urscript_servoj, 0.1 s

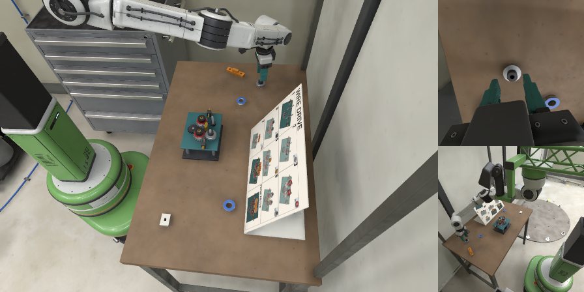R joints 2 74 -114 49 -86 61 -143, 849 264 61, -1 0 -100, 22 -98 0, 42. Torso joints 607. Base. Camera 780 -702 935, -9 55 -83, 100 7 -6
servoj([0.0281, 1.2940, -1.9984, 0.8533, -1.4998, 1.0706, -2.4965])
rq_move(140)
set_torso([0.607])
set_base([0.000, 0.000, 0.0000])

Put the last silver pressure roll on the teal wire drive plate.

servoj([0.0115, 1.2616, -2.0064, 0.8116, -1.5125, 1.0422, -2.5077])
set_base([0.000, 0.000, -0.0005])
